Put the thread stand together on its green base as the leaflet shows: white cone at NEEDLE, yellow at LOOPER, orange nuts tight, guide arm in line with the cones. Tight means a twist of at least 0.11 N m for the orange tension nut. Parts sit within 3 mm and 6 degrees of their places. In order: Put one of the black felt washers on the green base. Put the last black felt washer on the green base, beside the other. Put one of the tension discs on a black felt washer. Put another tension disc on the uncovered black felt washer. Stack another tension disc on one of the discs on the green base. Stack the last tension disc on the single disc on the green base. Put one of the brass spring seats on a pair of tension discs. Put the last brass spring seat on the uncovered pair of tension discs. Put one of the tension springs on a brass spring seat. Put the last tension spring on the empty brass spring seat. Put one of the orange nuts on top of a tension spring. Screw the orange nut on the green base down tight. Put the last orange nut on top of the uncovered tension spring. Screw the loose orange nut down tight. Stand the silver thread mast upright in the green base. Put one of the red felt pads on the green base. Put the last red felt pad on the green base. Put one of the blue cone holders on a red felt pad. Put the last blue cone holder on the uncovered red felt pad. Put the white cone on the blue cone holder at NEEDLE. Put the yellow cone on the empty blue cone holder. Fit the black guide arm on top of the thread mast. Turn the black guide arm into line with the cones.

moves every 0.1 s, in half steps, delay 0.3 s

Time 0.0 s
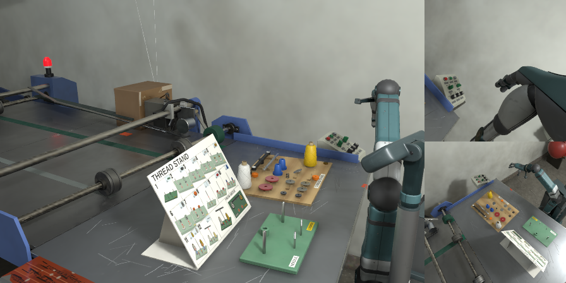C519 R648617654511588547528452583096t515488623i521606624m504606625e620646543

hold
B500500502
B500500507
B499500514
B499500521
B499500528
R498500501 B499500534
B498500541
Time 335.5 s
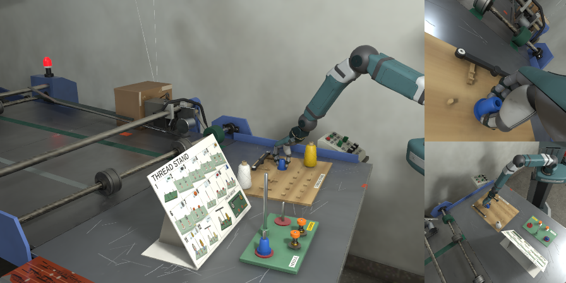C519 R572685704500600500437500577023t515525625i524565625m506562626e629565640

Ri499495499
hold
Rm500497498
Rt501509498i500494498
hold
Rt501510498
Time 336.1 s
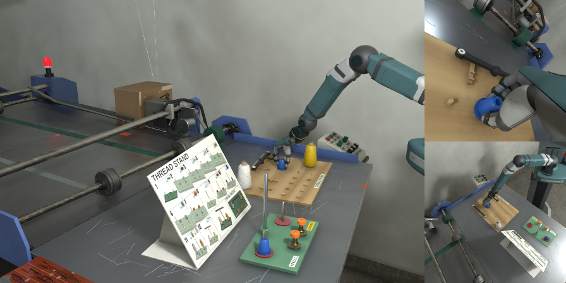C519 R572685704500600500437500577022t515527624i524565626m506563625e629565640

hold
R500494500
R500474500m500497499
R498450494t502511497
R495440466500496500500
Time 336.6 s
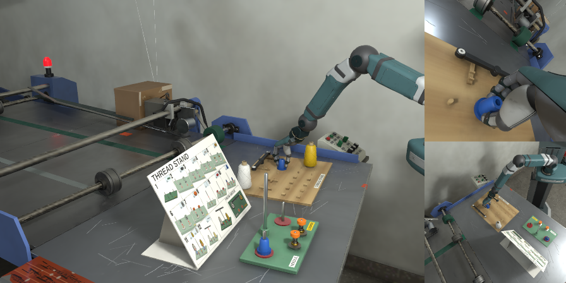C519 R572685704500600500437500577021t515527625i525565625m506562625e629565640

R489444435500492500500i498493498
R485460411500488500500m500496499
R483474397499486498500
R482484393498484499500
R482486391498484499500
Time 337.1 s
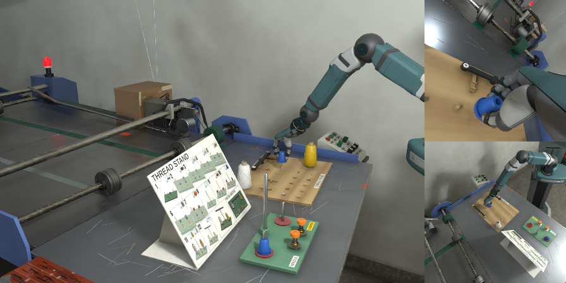C519 R571673695500600501434499575021t515528624i524565625m507563625e631555634

R481486389500482500500
R479484388500480500500
R479484388500480500500
R479486390498480499500
R481486389498480499500
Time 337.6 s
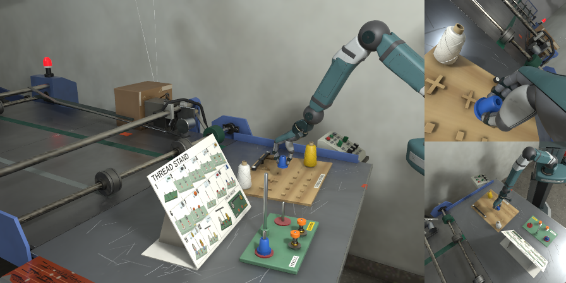C519 R567668668500600501423499564021t515528624i524565625m507562625e629543622

R479486388498480501500
R479484388498478501500
R479486388500476500500
R481486387500476500500
R481484387498476501500
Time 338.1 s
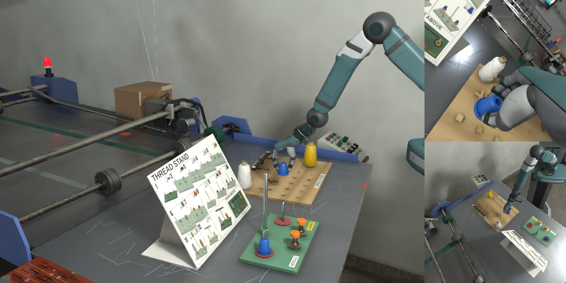C519 R563665640500600500413500549021t515528624i524565625m507562625e628536609

R481484387498476499500
R480486385498476499500
R480486385498474501500
R481486387500474500500
R480492393500476500500
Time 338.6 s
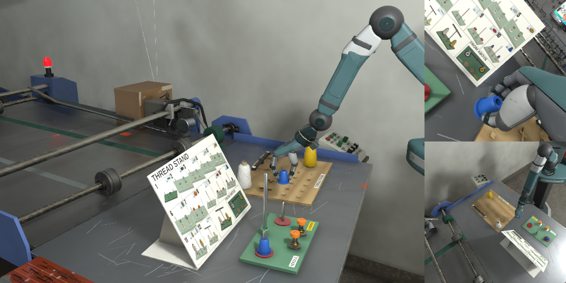C519 R559661612500600500404500529021t515528624i524565625m507562625e628531596

R483504403498480501500
R489520433498486501500
R494530462
R497522482
hold
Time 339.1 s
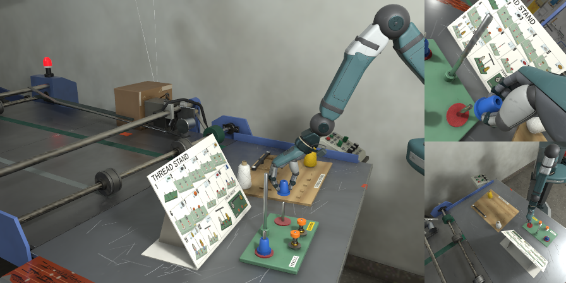C519 R555659586500600500400500509021t516528624i524565625m507562625e627530584

hold
R500500500500500500500
hold
hold
R499500502
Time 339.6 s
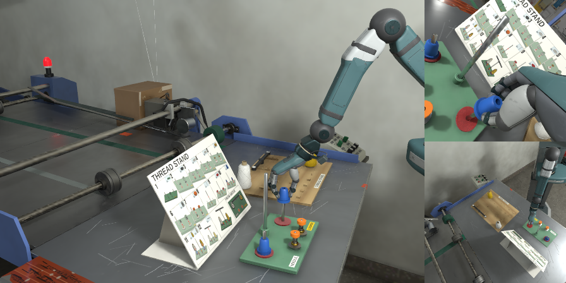C519 R554663583500600500400500507021t516528624i524565625m507562625e624532582

hold
R499504502
R499506502
R501508502
R500508500
hold
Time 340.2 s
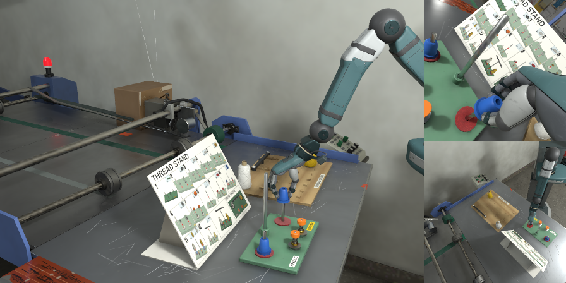C519 R554664583500600500400500507021t516528624i524565625m507562625e624533582

R500502500
hold
hold
R500522500
R500544500
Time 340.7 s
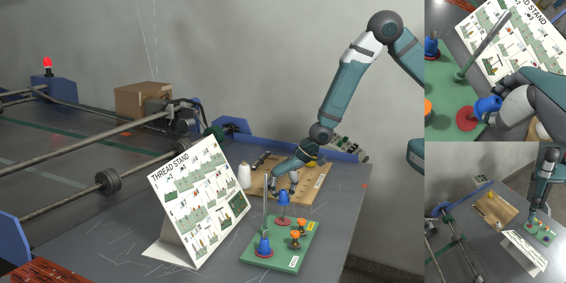C519 R554665584500600500400500507019t516529624i524564625m507561625e623534583

R498560501
R498562501
R500554500
R500542500
R500524500
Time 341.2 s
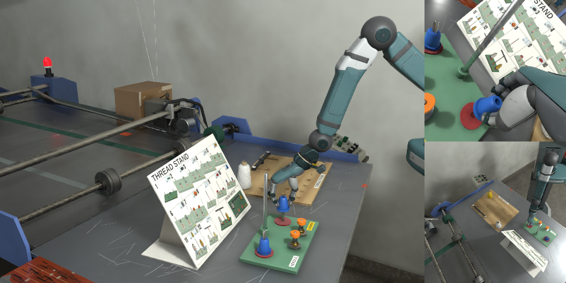C519 R554673584500600500400500507021t516527624i524565625m507561625e617539583

hold
hold
Rt501509498i500495499
Rt500503500i500498500m500499500
Rt500499500i500501500m500501500
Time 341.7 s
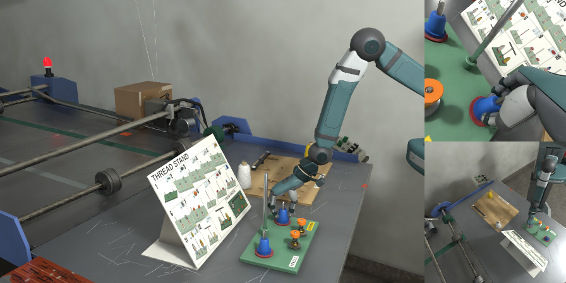C519 R554682584500600500400500507021t515527624i524564625m507561625e612546583

Rt500497500i499503500m500503500
R500502500t500495500i499505500m500506500
Rt500484500i500517500m500521500
Rt500486500
Rt500491500i500511500m500514501
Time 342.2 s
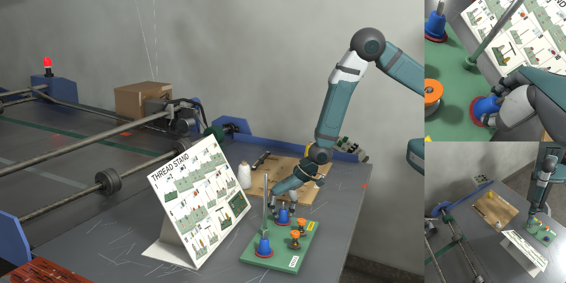C519 R554682584500600500400500507024t515525625i524566625m507562625e612546583

hold
Rm500501500
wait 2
R501494502
R499470502
R498440507500502500500
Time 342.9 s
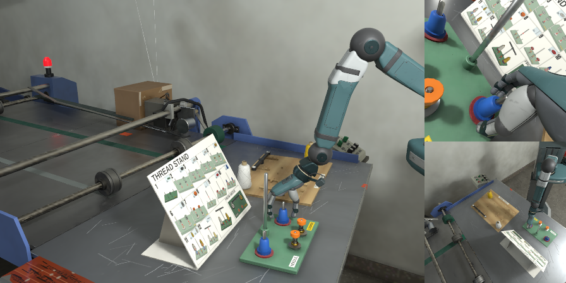C519 R554682584500600500400500507056t515511625i524582626m507582625e611546583

R493418520500504500500
R489410536500508500500
R480416557500512500500
R472430575500516500500
R466450592500518500500
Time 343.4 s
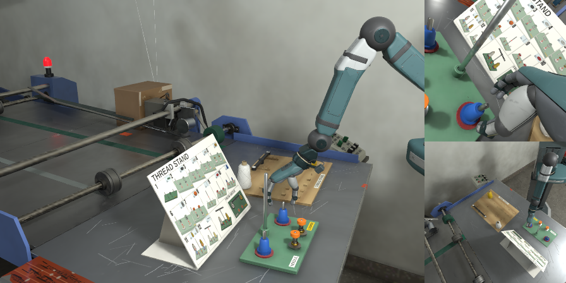C519 R553669586500600500400500509056t515511625i524582626m507583625e618538584

R464466600500518500500
R463480605499518498500
R464488607500518500500
R464496609500518500500
R464500609502516499500
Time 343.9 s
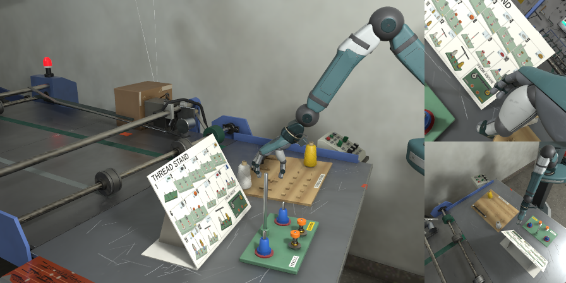C519 R545654607500600500403500524056t515511625i524582626m507583625e626532590

R464502609502516501500
R464502609501516502500
R466502606501514502500
R466502600502512501500
R472502584502510501500
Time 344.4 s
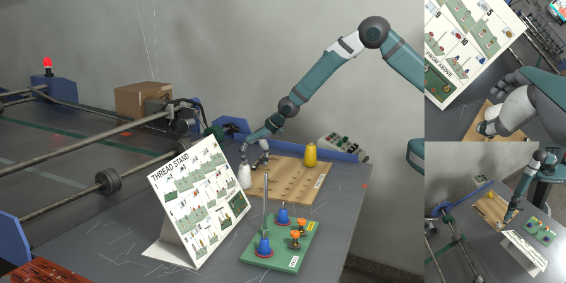C519 R535654634500600500408501539056t515511625i524582626m507583625e622539601

R479500563501508502500
R489500536
hold
R502500501
R502500501500500500500
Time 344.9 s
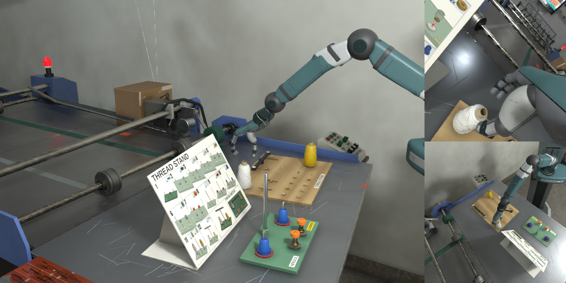C519 R527654655500600500412500547056t515511625i524582626m507583625e617549611

hold
R500500500
R500502500
R502522499
R504544499
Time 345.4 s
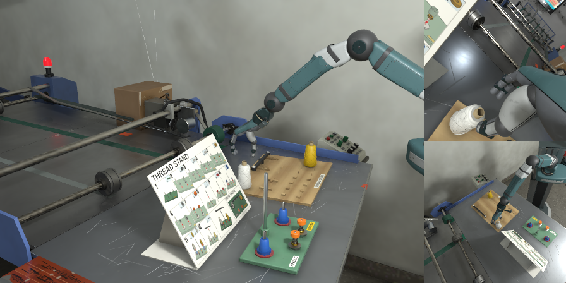C519 R527654656500600500412500547056t515511625i524582626m507583625e617550612

R502558499
R500560500
R500552500
R500540500
R500522500
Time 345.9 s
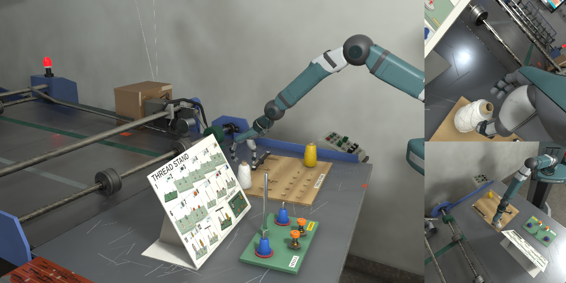C519 R528663656500600500412500547056t515511625i524582626m507583625e615553613

hold
hold
hold
Rt500505500i500495500m500495500
hold
Ri500495500m500495500
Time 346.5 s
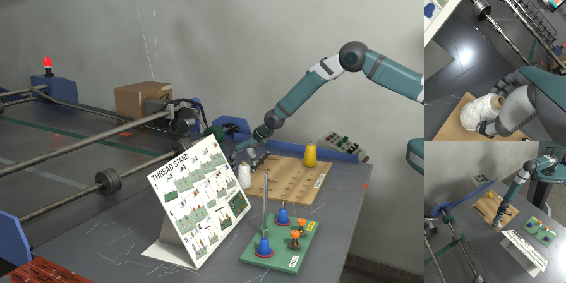C519 R528670656500600500412500547056t515511625i524582626m507583625e612559615

Rt500504500i500495500m500495500
Rt500504500i500495500m500495500
Rt500504500i500494500m500495500
Rt500500499i500494500m500495500
Rt500499500i500499500m500495500
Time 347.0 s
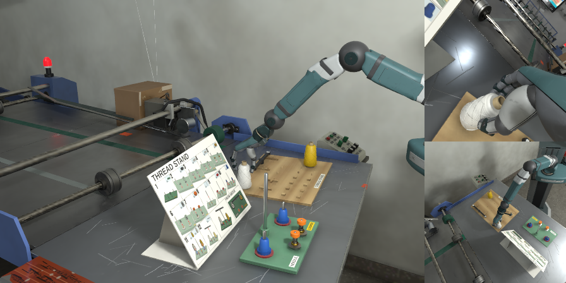C519 R528670656500600500412500547044t515516625i523575626m507576625e612559615

Rm500495500
Rm500495500
Rt500506499i500496499m500499499
Rt501512499i500493499m500498499
Rt501517497i499491498m499495498
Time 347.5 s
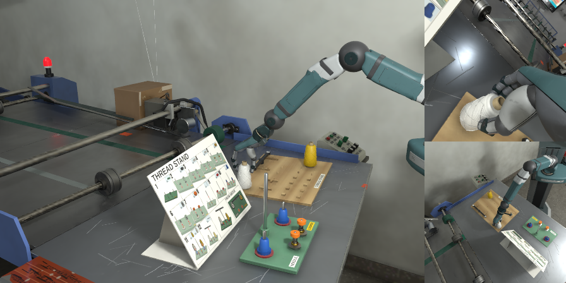C519 R528670656500600500412500547041t515515625i524572626m507569625e612559615

Rt501512498i499493499m499495499
hold
hold
hold
hold
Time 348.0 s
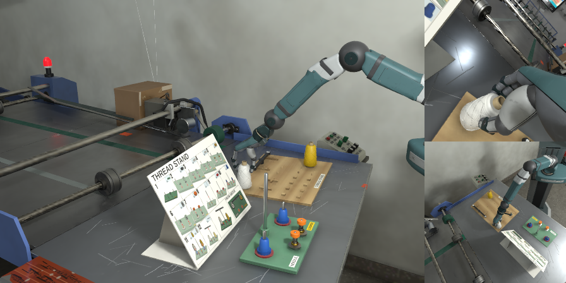C519 R528670656500600500412500547037t515518624i524571626m506569625e612559615

hold
R500474500
R503446497
R516428475500498500500t500512498m500495498
R532432448500494500500
R552448429500492500500t500513498i499492498
R570466422499494498500t501515498i499491498m500494498
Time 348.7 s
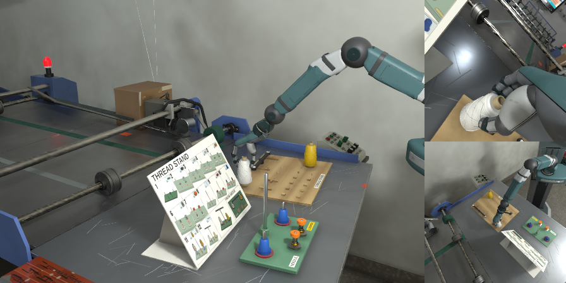C519 R528664655500600500412500547037t515518624i524571626m506569625e614555614

R581476423499494498500t501516497
R584478424499494498500
R586480424499494498500
R586482424499494498500
R583480422499492498500
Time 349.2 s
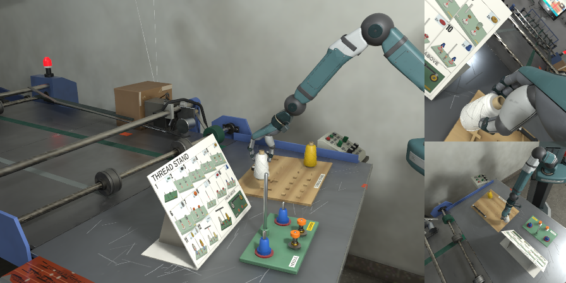C519 R544653637500600501409499542037t515518624i524570626m506569625e625537604

R580478419499490498500
R574478412499488498500
R564478407498486499500
R548474399498480499500
R528472393499476498500
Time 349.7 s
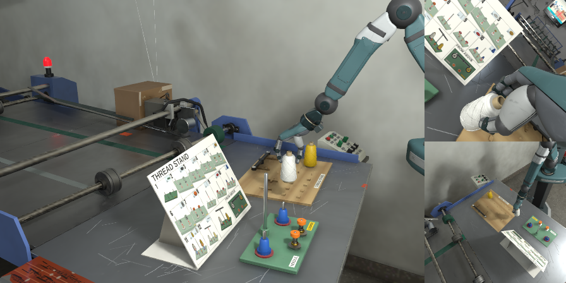C519 R566647618500600501406499535037t515518624i524570626m506569625e640523594

R502472388499472498500
R479474388498472499500
R457474391498472501500
R442476395498474501500
R431478400498476501500
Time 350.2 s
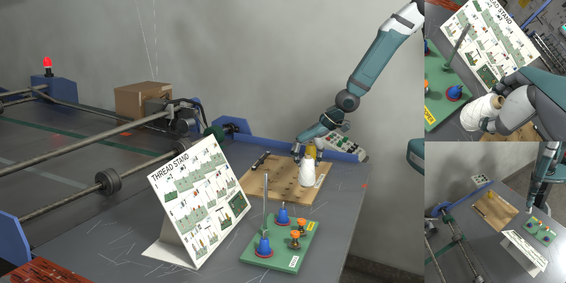C519 R574641593500600501401500516036t515518624i524570626m506569625e653516584

R423480404500478500500
R420482409500480500500
R418486410498482501500
R418490410498484501500
R418494410498484501500
